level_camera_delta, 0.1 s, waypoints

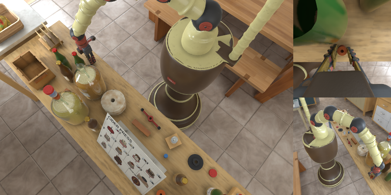R -402 1153 740, 0 100 0, -74 0 67, 34. Base. Camera 1191, 0 93 36, 100 0 0

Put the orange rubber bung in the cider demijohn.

R499501500500501499466 B501499500
